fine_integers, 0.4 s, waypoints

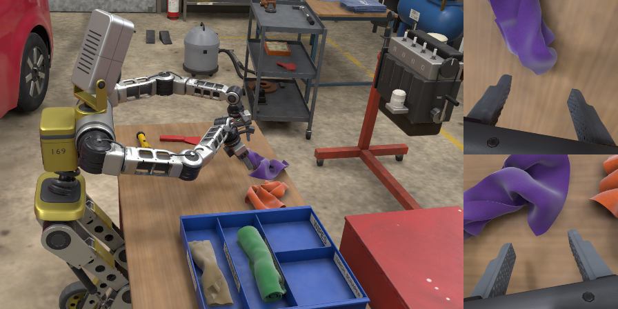R 618 54 70, 51 12 -85, 21 -98 -1, 62. L 631 216 83, 19 1 -98, -98 0 -19, 66. Base. Camera 67 -1705 1130, 24 84 -49, 97 -23 7
61754,5359,6990,-29442,-3164,-8367,6221,63149,21577,8261,-21175,21198,-1971,6633,0,0,0

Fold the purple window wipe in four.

62859,5622,5150,-29623,-1844,-9019,6022,63364,22531,6165,-21173,21211,-2020,4885,-15,0,0
